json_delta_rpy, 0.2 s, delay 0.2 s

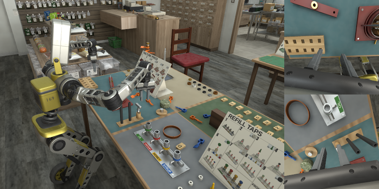R 377 -443 192, 0 1 -100, -91 41 0, 30. L 375 174 202, 0 0 -100, -43 -90 0, 50. Base. Camera -343 -1265 817, 57 67 -48, 76 -65 0

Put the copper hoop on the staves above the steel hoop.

{"right": {"position": {"x": 4.6, "y": -37.7, "z": -21.4}, "rotation": {"roll": 0.3, "pitch": -0.3, "yaw": -1.1}}}
